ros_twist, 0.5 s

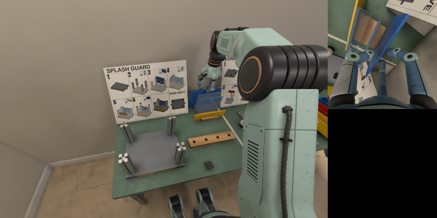R 546 -150 135, 0 0 -100, 100 -1 0, 25, tips 0 -21 147, 17 10 146, -18 10 147. Base. Head -12 48. Camera 61 194 574, 65 -14 -74, -21 -98 0

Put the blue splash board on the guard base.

twist: {linear: {x: 0.001, y: 0.000, z: -0.008}, angular: {x: 0.00, y: 0.00, z: 0.00}}
gripper: {position: 0.018}
thumb: {thumb_x: 0.000, thumb_y: 0.010, thumb_z: 0.000}
index: {index_x: -0.008, index_y: -0.005, index_z: 0.000}
middle: {middle_x: 0.011, middle_y: -0.006, middle_z: 0.000}
cmd_vel: {linear: {x: 0.000, y: 0.000}, angular: {z: 0.000}}
head: {pan: 0.00, tilt: 0.00}
